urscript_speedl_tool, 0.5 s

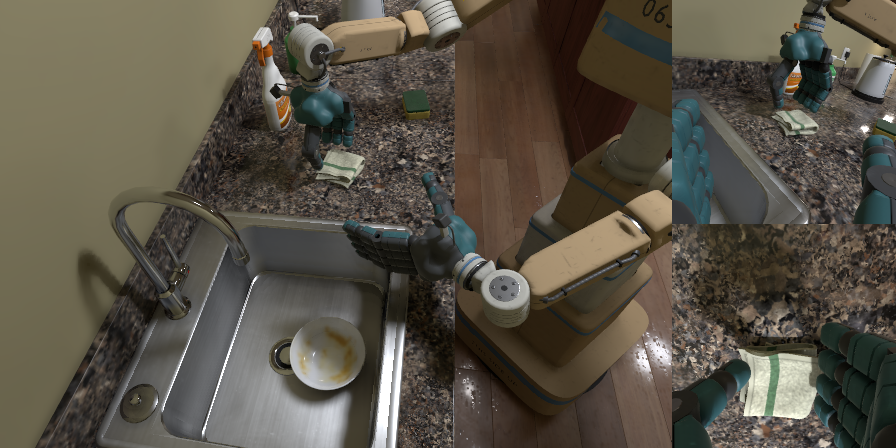R -85 715 840, 1 100 1, 36 -1 93, 69, tips 0 -49 180, 43 46 183, 14 46 183, -14 46 183, -43 46 183. L 65 659 569, -57 11 81, 78 -23 58, 156, tips 0 97 180, 43 -93 183, 14 -93 183, -14 -93 183, -43 -93 183. Camera 1650, -6 77 64, 100 8 0

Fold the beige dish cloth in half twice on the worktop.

speedl(in_tool([0.004, 0.009, 0.001, 0.01, 0.00, -0.26]), a=5) # right
rq_move(138) # right
set_thumb([0.000, 0.000, 0.000]) # right
set_index([0.000, 0.000, 0.000]) # right
set_middle([0.000, 0.000, 0.000]) # right
set_ring([0.000, 0.000, 0.000]) # right
set_little([0.000, 0.000, 0.000]) # right
speedl(in_tool([0.000, 0.000, 0.000, 0.00, 0.00, 0.00]), a=5) # left
rq_move(0) # left
set_thumb([0.000, 0.000, 0.000]) # left
set_index([0.000, 0.000, 0.000]) # left
set_middle([0.000, 0.000, 0.000]) # left
set_ring([0.000, 0.000, 0.000]) # left
set_little([0.000, 0.000, 0.000]) # left
